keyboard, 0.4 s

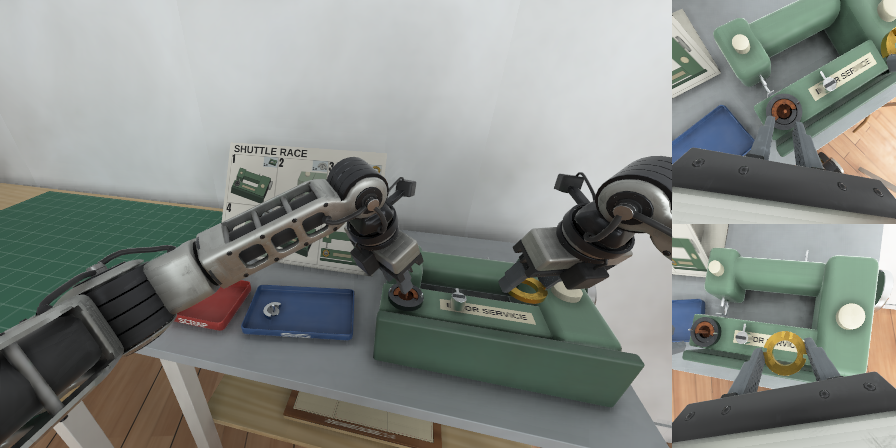R 293 316 371, -5 90 43, 99 0 12, 56. L 102 341 407, 37 90 24, 55 0 -83, 26. Camera 497, 0 50 87, 100 0 0

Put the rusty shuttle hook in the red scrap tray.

R> x10 L> d19 f23 w12 x7
